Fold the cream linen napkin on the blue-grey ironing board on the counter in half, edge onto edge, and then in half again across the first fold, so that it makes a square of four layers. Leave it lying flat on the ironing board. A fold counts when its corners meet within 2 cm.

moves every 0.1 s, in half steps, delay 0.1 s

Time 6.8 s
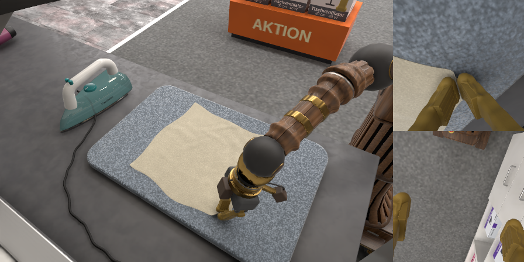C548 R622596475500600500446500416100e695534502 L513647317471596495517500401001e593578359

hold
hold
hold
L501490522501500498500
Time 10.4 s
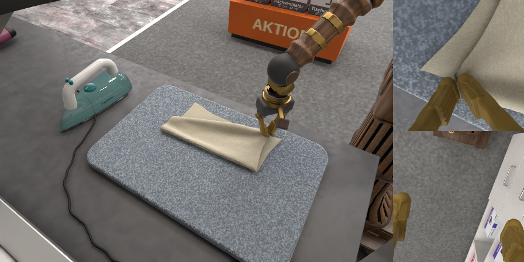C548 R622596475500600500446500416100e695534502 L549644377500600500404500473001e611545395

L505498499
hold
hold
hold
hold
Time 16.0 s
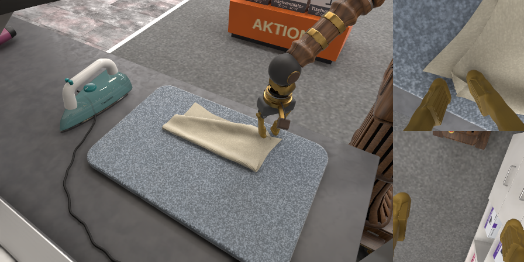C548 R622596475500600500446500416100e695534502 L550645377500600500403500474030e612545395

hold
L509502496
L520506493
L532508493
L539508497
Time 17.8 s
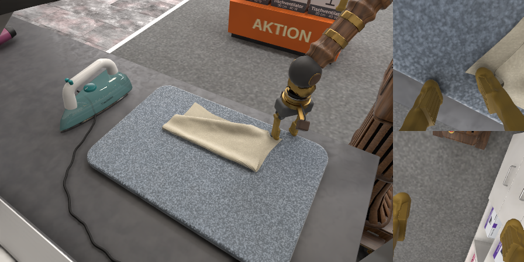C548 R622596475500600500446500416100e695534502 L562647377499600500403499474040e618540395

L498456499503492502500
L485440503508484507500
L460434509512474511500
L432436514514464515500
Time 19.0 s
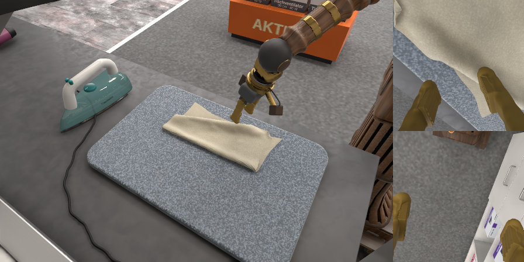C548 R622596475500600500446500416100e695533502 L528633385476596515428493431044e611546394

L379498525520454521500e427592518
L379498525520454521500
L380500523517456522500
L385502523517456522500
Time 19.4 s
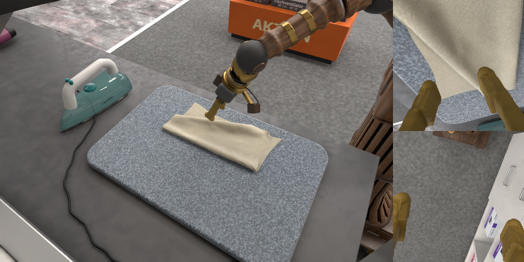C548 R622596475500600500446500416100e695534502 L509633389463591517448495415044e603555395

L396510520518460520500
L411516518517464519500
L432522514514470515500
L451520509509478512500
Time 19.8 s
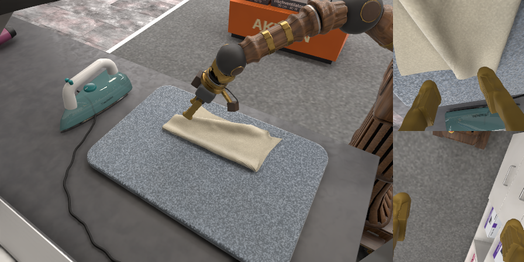C548 R622596475500600500446500416100e695534502 L492635392452586516467499406044e595566396

L474514506507486508500
L490508501
hold
hold
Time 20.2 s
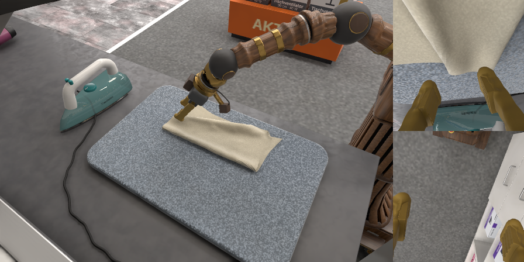C548 R622596475500600500446500416100e695534502 L486637394447584515474501403044e592573396

hold
hold
L508514498499498502500
L510530499
L509540501
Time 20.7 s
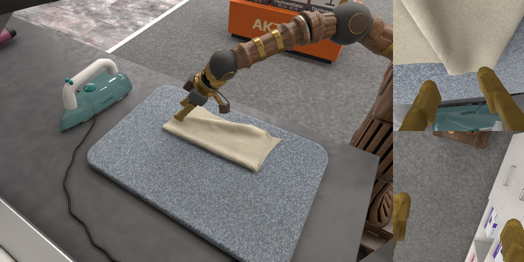C548 R622596475500600500446500416100e695534502 L486638394447583515474501403044e592573396

L507538500
L508526498
L509516496
L509508496
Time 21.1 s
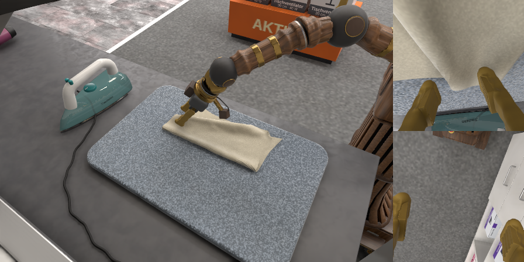C548 R622596475500600500446500416100e695534502 L486644394446583514475500403044e591575396

hold
hold
L506498497499500502487
hold
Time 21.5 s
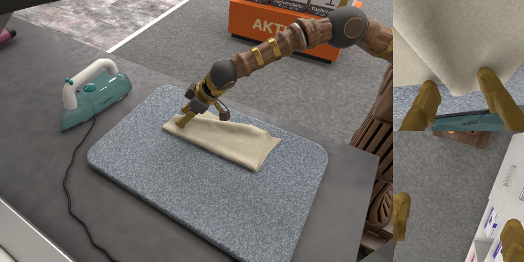C548 R622596475500600500446500416100e695534502 L487645394446583514475500403044e591575396

hold
hold
L506498497502500501487
hold
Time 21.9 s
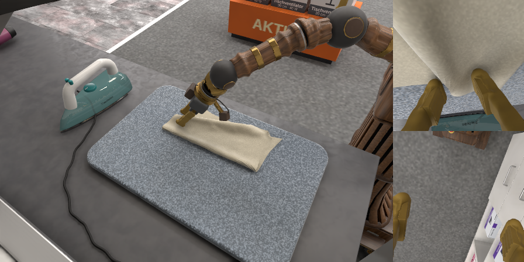C548 R622596475500600500446500416100e695534502 L486645394446583514475500403031e591575396

L506500497502500501490
L506500497
L506500497
hold
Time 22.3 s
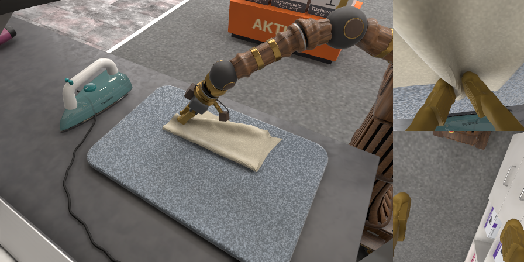C548 R622596475500600500446500416100e695534502 L486645394446583514475500403011e591576396

hold
hold
hold
hold
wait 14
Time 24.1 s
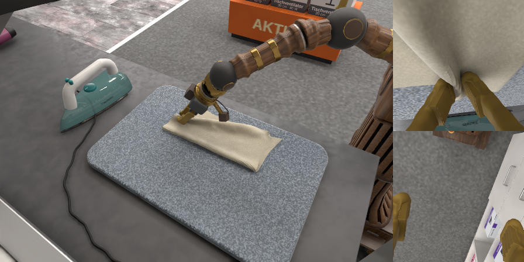C548 R622596475500600500446500416100e695534502 L486646394446583514475500403011e591576396

hold
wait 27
L506498497500498500495
L506498497500498500495
hold
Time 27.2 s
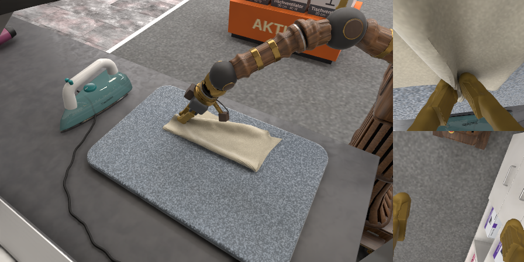C548 R622596475500600500446500416100e695534502 L486646394446583514475500403002e591576396

hold
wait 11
L509496496499500502495
hold
hold
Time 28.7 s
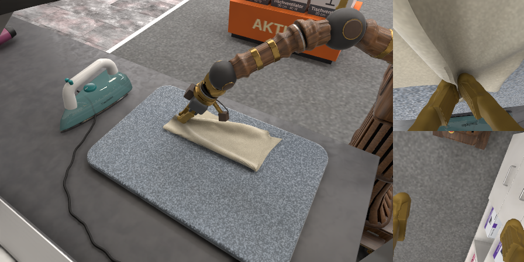C548 R622596475500600500446500416100e695534502 L486646394446583514476500403002e591576396

L508498498
hold
L506498497
L507486495502500501500
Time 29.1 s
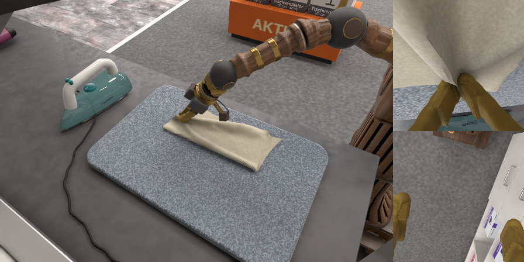C548 R622596475500600500446500416100e695534502 L486646394446583513475499403001e591576396

L508472493
L508456491
L508444486
L508438486
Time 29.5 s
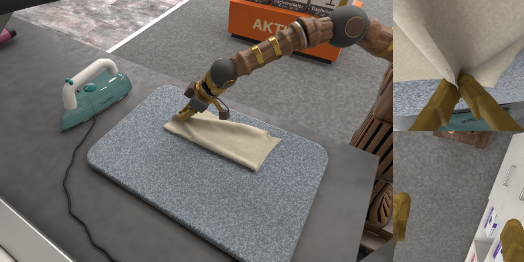C548 R622596475500600500446500416100e695534502 L486643394446583514475500403001e591575396

L510440483500500500500
L509452484
L508466486
L508480491
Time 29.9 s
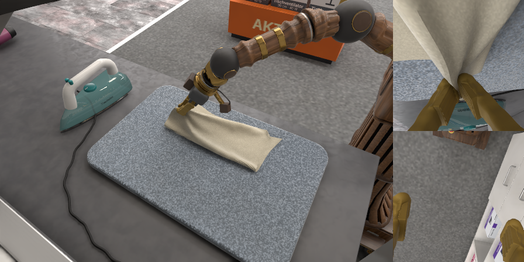C548 R622596475500600500446500416100e695534502 L486634392446583514475500403001e593571395

hold
hold
hold
hold
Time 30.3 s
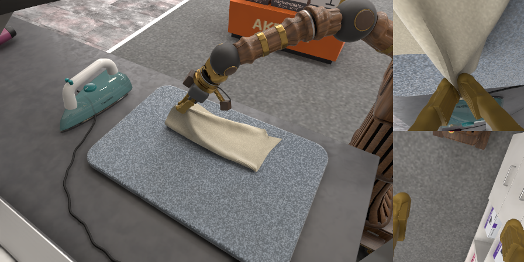C548 R622596475500600500446500416100e695534502 L486632391446583514475500403001e593570394

hold
hold
hold
hold
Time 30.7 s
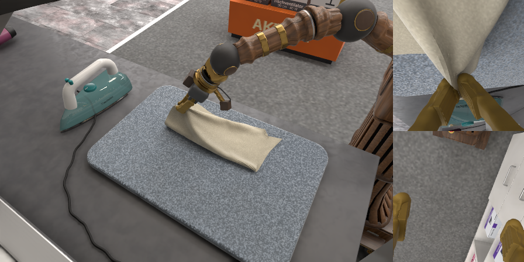C548 R622596475500600500446500416100e695534502 L486632391446583514475500403001e593570394

hold
hold
hold
hold
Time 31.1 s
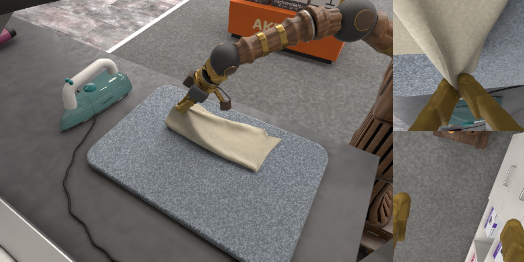C548 R622596475500600500446500416100e695534502 L486632391446583514475500403001e593570394

hold
hold
hold
hold
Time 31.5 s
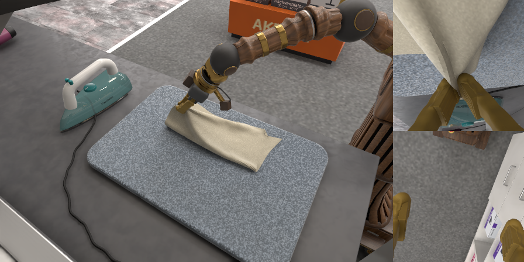C548 R622596475500600500446500416100e695534502 L486632391446583514475500403001e593570394

hold
hold
hold
hold
hold
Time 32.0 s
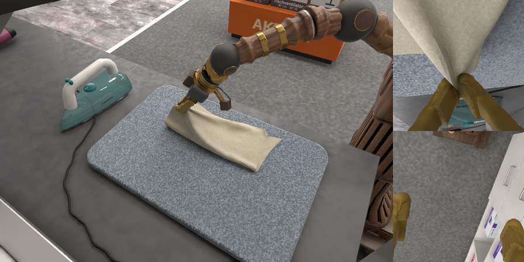C548 R622596475500600500446500416100e695534502 L486632391446583514475500403001e593570394

hold
hold
hold
hold
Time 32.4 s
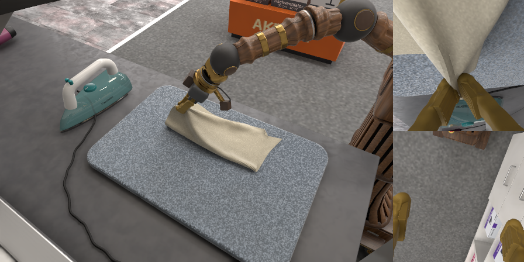C548 R622596475500600500446500416100e695534502 L486632391446583514475500403001e593570394

hold
hold
hold
hold
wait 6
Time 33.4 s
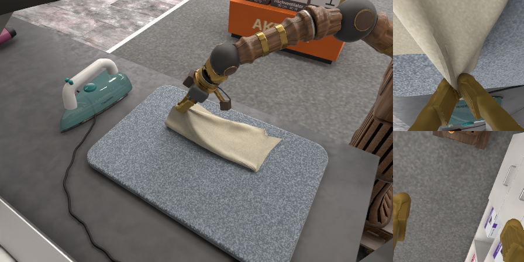C548 R622596475500600500446500416100e695534502 L486632391446583514475500403001e593570394

hold
hold
hold
hold
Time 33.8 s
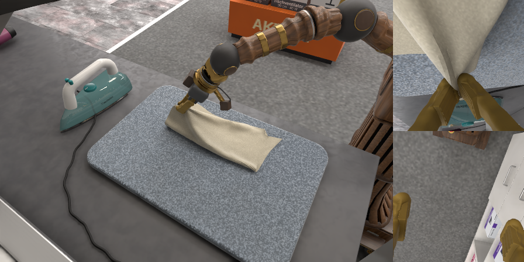C548 R622596475500600500446500416100e695534502 L486632391446583514475500403001e593570394

hold
hold
hold
hold
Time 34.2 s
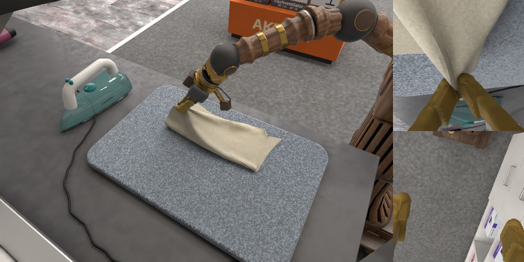C548 R622596475500600500446500416100e695534502 L486632391446583514475500403001e593570394

hold
hold
hold
hold
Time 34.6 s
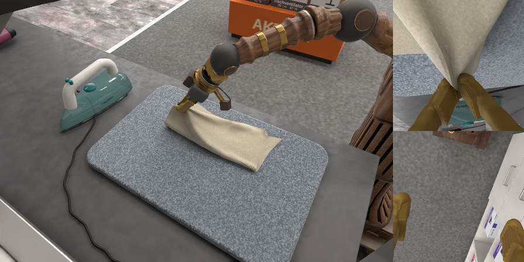C548 R622596475500600500446500416100e695534502 L486632391446583514475500403001e593570394

hold
hold
hold
hold
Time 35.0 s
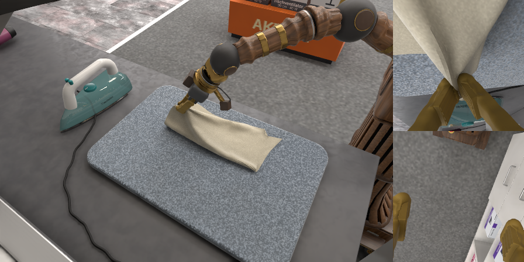C548 R622596475500600500446500416100e695534502 L486632391446583514475500403001e593570394

hold
hold
hold
hold
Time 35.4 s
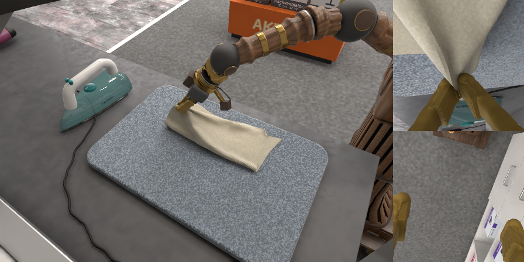C548 R622596475500600500446500416100e695534502 L486632391446583514475500403001e593570394

hold
hold
hold
L509482496
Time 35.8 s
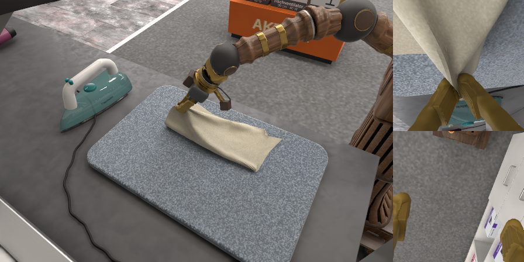C548 R622596475500600500446500416100e695534502 L486632391446583514475500403001e593570394

L509468492e485536503
L510454490
L511454488
L511466493
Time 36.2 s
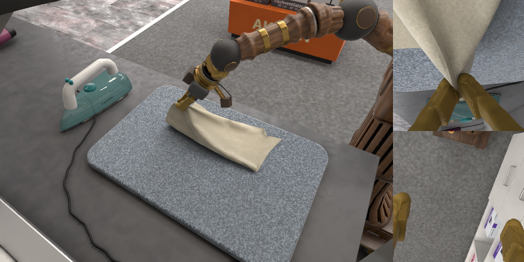C548 R622596475500600500446500416100e695534502 L487628390446583514475500403001e593569394

hold
hold
hold
hold
hold
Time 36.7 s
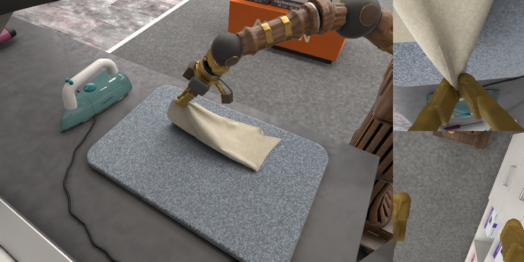C548 R622596475500600500446500416100e695534502 L487625389446583514475500403001e594568394

hold
hold
hold
hold
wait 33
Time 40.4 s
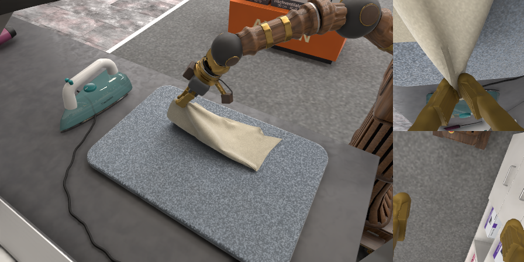C548 R622596475500600500446500416100e695534502 L487625390446583514475500403002e594568394

hold
hold
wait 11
L500498479
L493498461501500503500
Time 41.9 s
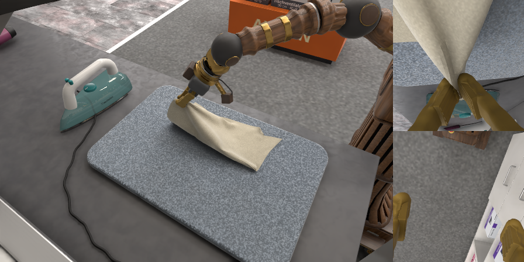C548 R622596475500600500446500416100e695534502 L487625390446583514475500403002e594568394

L483504442504500509500
L479510432504500516500
L478518434507500520500
L480526442505500519500
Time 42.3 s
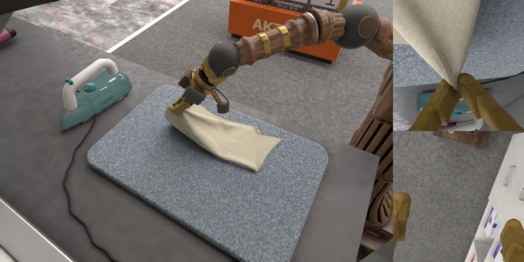C548 R622596475500600500446500416100e695534502 L483626382442580515475500403002e592571388

L486534453504500516500
L492536465502500513500
L499528478
hold
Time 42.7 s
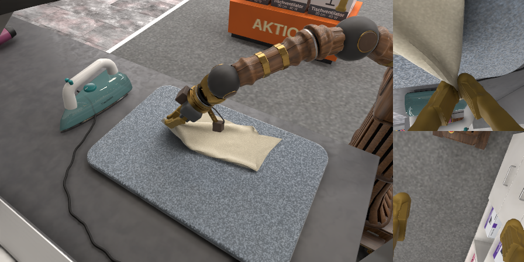C548 R622596475500600500446500416100e695534502 L479631375436575517475500403002e590575382

hold
hold
L511498497
hold
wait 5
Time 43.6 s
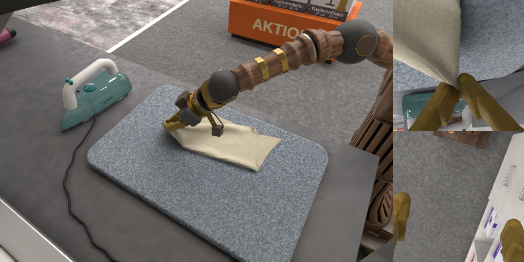C548 R622596475500600500446500416100e695534502 L479632374435574517475500403002e590576380

hold
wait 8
L508512493
L506528490501500503500
L505542487
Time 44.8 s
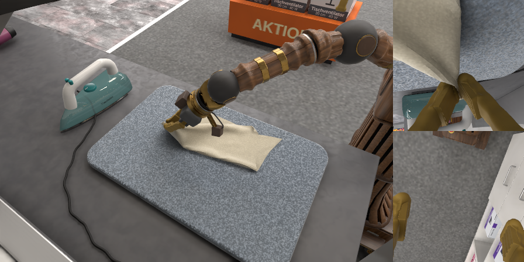C548 R622596475500600500446500416100e695534502 L479633374435574517475500403002e590576380

L505544487501500505500
L508536491
L508524493501498503522
hold
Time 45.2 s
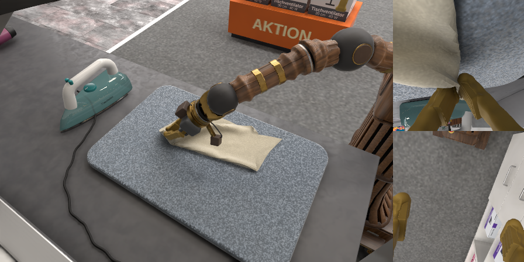C548 R622596475500600500446500416100e695534502 L478640373434573518474500403002e589579379

hold
hold
L511494497
L511484497
L513470498
